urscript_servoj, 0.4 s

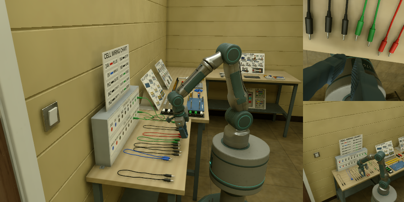R joints -31 11 124 -4 62 -150, 325 159 69, -22 -21 -95, 9 -98 20, 16. Torso joints 28. Base. Camera 124 1365 716, 31 -89 -34, -95 -32 0
servoj([-0.5439, 0.1917, 2.1700, -0.0764, 1.0852, -2.6223])
rq_move(210)
set_torso([0.028])
set_base([0.000, 0.000, 0.0000])

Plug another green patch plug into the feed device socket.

servoj([-0.5490, 0.2046, 2.1976, -0.0707, 1.0439, -2.6292])
set_base([0.000, 0.000, 0.0001])
